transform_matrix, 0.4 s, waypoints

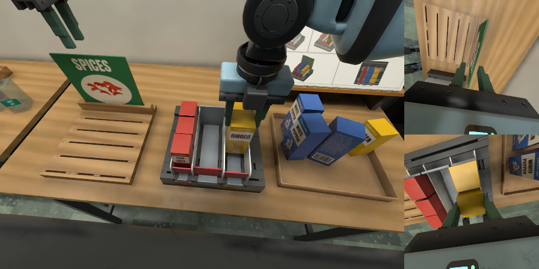R 439 -61 997, 0 0 -100, -1 -100 0, 51. L 574 333 1090, 0 0 -100, 100 0 0, 28. Base. Camera 193 6 1281, 58 5 -81, 8 -100 0
right matrix: 1.000 -0.010 0.003 0.439 -0.010 -1.000 -0.004 -0.061 0.003 0.004 -1.000 0.997; gripper: 0.051
left matrix: 0.002 1.000 0.003 0.574 1.000 -0.002 -0.001 0.333 -0.001 0.003 -1.000 1.090; gripper: 0.028
base: 0.000 0.000 0.000

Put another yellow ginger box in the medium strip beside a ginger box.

right matrix: 1.000 -0.011 0.003 0.440 -0.011 -1.000 -0.003 -0.061 0.003 0.003 -1.000 0.987; gripper: 0.045
